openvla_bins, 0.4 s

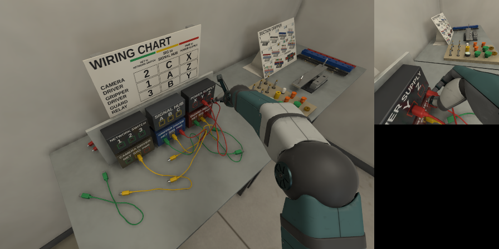R 128 -111 808, -60 14 79, 74 -28 61, 3, tips 16 34 124, 16 59 125, 7 45 63. Base. Head 53 49. Camera 698, 0 -66 -75

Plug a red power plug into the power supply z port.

126 126 130 127 127 129 0 128 128 128 128 128 129 128 128 128 128 128 128 128 128
